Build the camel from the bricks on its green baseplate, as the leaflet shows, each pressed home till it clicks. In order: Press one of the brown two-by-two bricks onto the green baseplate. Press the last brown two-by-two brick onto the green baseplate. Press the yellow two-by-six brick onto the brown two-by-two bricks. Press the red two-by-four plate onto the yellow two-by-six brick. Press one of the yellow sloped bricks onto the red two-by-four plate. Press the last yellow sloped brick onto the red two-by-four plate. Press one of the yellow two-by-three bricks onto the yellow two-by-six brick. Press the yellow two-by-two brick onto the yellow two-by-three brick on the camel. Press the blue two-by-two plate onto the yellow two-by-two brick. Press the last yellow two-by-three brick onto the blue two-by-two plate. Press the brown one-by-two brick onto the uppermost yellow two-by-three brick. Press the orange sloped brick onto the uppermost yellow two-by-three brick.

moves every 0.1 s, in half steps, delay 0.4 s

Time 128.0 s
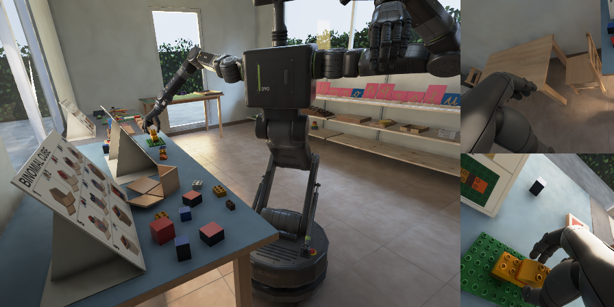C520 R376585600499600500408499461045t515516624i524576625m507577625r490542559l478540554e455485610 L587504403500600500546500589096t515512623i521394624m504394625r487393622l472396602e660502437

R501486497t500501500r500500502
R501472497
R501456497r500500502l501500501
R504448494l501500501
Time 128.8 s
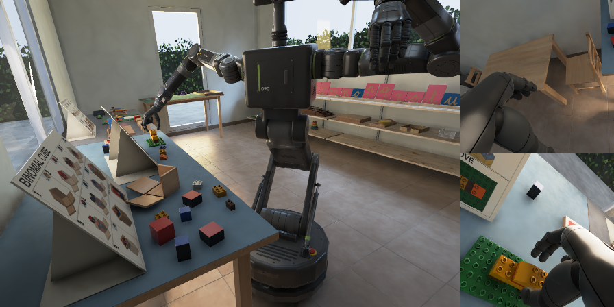C520 R377578600499600500408499461046t515516624i524577625m507578625r490540566l479540559e457479609 L587504403500600500546500589096t515512623i521394624m504394625r487393622l472396602e660502437

R554512386502506499500
R550514386500504500500
R549516384499504498500
R550518386499506498500
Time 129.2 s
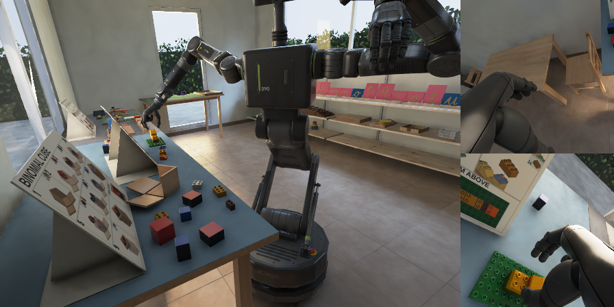C520 R383575585499600500407499463046t515516624i524577625m507578625r490540566l478539560e457471605 L587504403500600499546500589096t515512623i521394624m504394625r487393622l472396602e660502437

R550520386e457498455
R546520387500504500500
R540522402500504500500
R532524421500504500500
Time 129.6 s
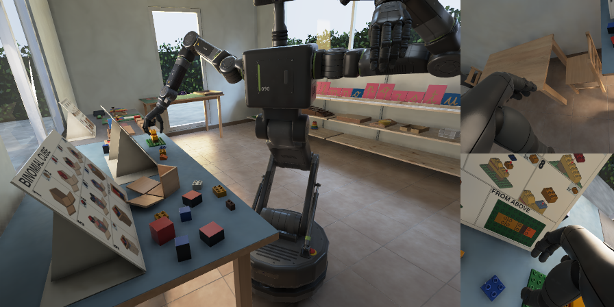C520 R393579562500600500406500467046t515516624i524577625m507578625r490540566l478539560e451467598 L587504403500600500546500589096t515512623i521394624m504394625r487393622l472396602e660502437

R521526455
R510526480
R502516495
hold
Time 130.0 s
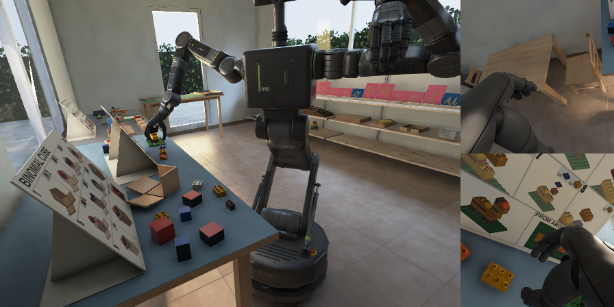C520 R401583543500600501405500470046t515516624i524577625m507578625r490540566l478539560e443470591 L587504402500600500546500589096t515512623i521394624m504394625r487393622l472396602e660502437

hold
hold
R506504500
R511508501
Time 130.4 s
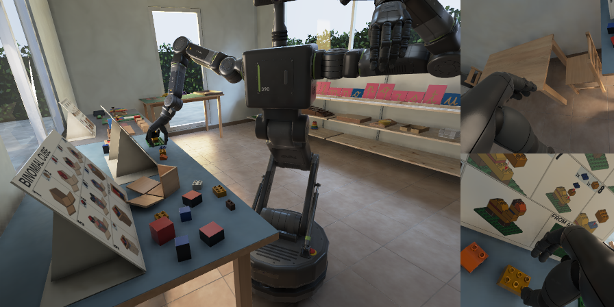C520 R402587541500600500405500470046t515516624i524577625m507578625r490540566l478539560e441474591 L587504403500600500546500589096t515512623i521394624m504394625r487393622l472396602e660502437

R515518501
R513524500
R508530499
R504528499
R502526499
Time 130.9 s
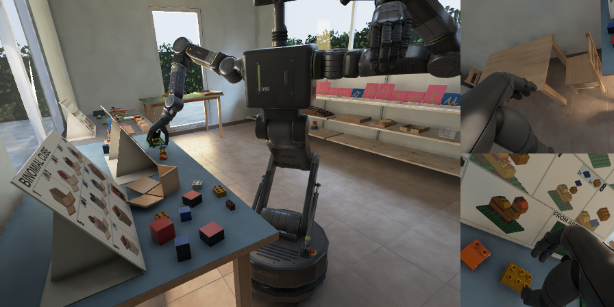C520 R404588541500600500405500470046t515516624i524577625m507578625r490540566l478539560e440475591 L587504403500600500546500589096t515512623i521394624m504394625r487393622l472396602e660502437

R501522497
R502514499
R500508500
R500502500
